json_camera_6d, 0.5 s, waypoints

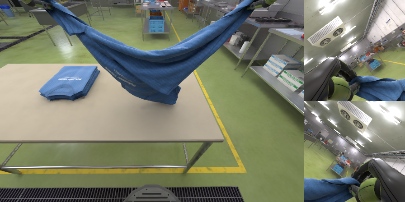R 301 -293 352, -12 -2 99, -12 -99 -3, 0, tips 17 45 121, 23 59 126, 4 58 124, -13 53 122, -28 56 110. L -317 -294 351, 13 -1 99, -12 99 3, 0, tips 17 -46 121, 20 -62 126, 5 -59 125, -12 -53 121, -27 -55 109. Base. Head 0 46. Camera 1332, 0 -69 -72
{"right": {"position": [0.301, -0.293, 0.352], "rotation": [-0.985, 0.127, -0.118, -0.124, -0.992, -0.034], "gripper": 0.000, "thumb": [0.017, 0.045, 0.121], "index": [0.023, 0.059, 0.126], "middle": [0.004, 0.058, 0.124], "ring": [-0.013, 0.053, 0.122], "little": [-0.028, 0.056, 0.110]}, "left": {"position": [-0.317, -0.294, 0.351], "rotation": [0.984, 0.125, -0.123, -0.123, 0.992, 0.027], "gripper": 0.000, "thumb": [0.017, -0.046, 0.121], "index": [0.020, -0.062, 0.126], "middle": [0.005, -0.059, 0.125], "ring": [-0.012, -0.053, 0.121], "little": [-0.027, -0.055, 0.109]}, "base": [0.000, 0.000, 0.000], "head": [-0.001, 0.801]}

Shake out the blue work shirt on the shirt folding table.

{"right": {"position": [0.301, -0.293, 0.350], "rotation": [-0.985, 0.127, -0.118, -0.124, -0.992, -0.035], "gripper": 0.000, "thumb": [0.019, 0.066, 0.110], "index": [0.020, 0.041, 0.118], "middle": [0.004, 0.051, 0.121], "ring": [-0.013, 0.053, 0.122], "little": [-0.028, 0.055, 0.110]}, "left": {"position": [-0.318, -0.293, 0.349], "rotation": [0.984, 0.125, -0.123, -0.123, 0.992, 0.028], "gripper": 0.000, "thumb": [0.019, -0.067, 0.110], "index": [0.020, -0.042, 0.118], "middle": [0.005, -0.050, 0.121], "ring": [-0.012, -0.054, 0.122], "little": [-0.027, -0.055, 0.109]}, "base": [-0.069, 0.002, 0.000], "head": [-0.001, 0.801]}
